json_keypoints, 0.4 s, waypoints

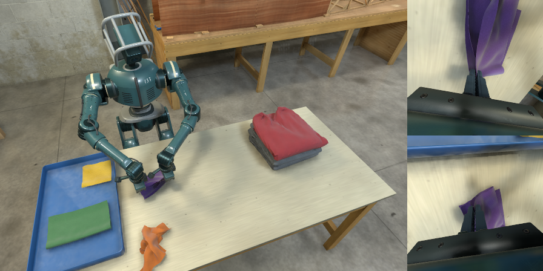R 545 -108 869, -24 -3 -97, -96 -11 24, 4. L 528 36 868, -24 -3 -97, -97 -11 24, 3. Base. Camera 1324 -34 1938, -67 24 -70, 33 94 0
{"right": {"points": [573.8, -104.6, 985.4, 556.9, -107.0, 866.0, 533.4, -109.6, 871.9]}, "left": {"points": [556.5, 39.0, 984.4, 517.0, 34.5, 870.6, 539.5, 37.0, 865.1]}, "base": [0.0, 0.0, 0.000]}

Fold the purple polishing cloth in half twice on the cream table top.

{"right": {"points": [578.6, -97.3, 965.1, 559.6, -100.0, 846.2, 540.3, -102.2, 851.0]}, "left": {"points": [556.7, 47.1, 966.5, 518.7, 43.0, 852.3, 538.0, 45.1, 847.6]}, "base": [0.0, 0.1, 0.000]}
